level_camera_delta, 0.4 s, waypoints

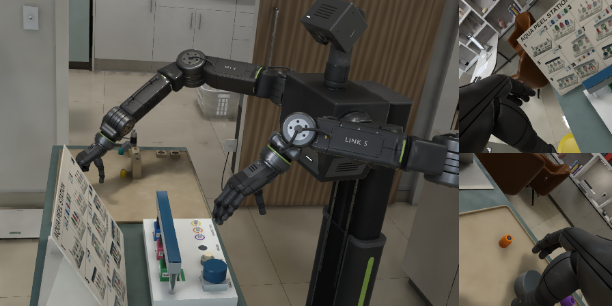R -333 773 1496, 0 100 0, -86 0 -51, 66, tips 13 0 105, 20 78 105, 5 79 105, -8 34 55, -18 33 50. L 81 546 986, 0 100 0, 93 0 37, 81, tips 13 10 103, 18 -89 104, 3 -90 105, -11 -90 102, -24 -88 86. Base. Camera 836, 4 39 92, 99 -11 0

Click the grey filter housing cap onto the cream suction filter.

R500500500500500500501t500500500i500500500m500500500r500500500l500500500 L500500500500500500500 B503450522
